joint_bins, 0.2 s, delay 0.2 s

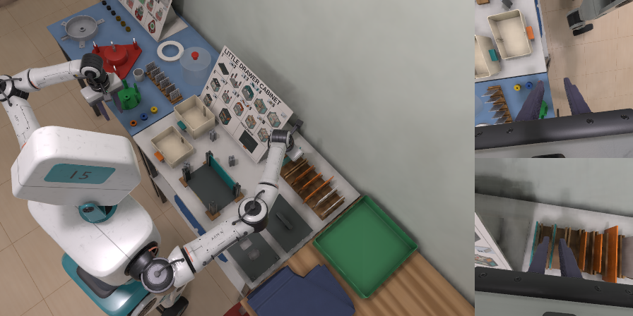R joints 92 19 -103 44 -97 62 41, 744 -239 110, 44 -9 -89, -18 -98 0, 22. L joints 115 75 -90 119 -72 107 -54, 350 340 247, 0 0 -100, -98 18 0, 44. Torso joints 343. Base. Camera 30 -464 1402, 37 26 -89, 65 -76 5

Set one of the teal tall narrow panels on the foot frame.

124 127 127 127 127 124 129 44 128 128 128 128 128 128 128 88 128 128 128 128
